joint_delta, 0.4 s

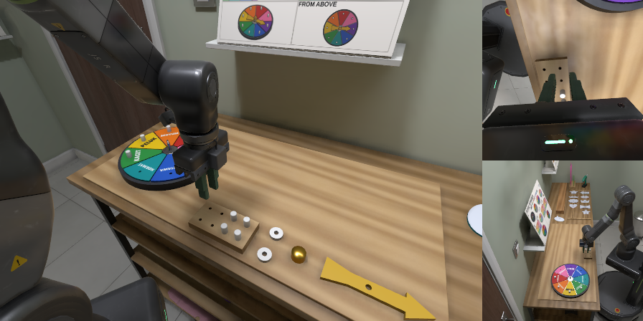R joints -52 25 114 1 41 -74, 317 224 86, -1 1 -100, 82 57 0, 23. Torso joints 405. Base. Camera 241 -153 444, 30 73 -61, 91 -41 -5

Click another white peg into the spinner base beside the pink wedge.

R601517520492464405500 B500500500
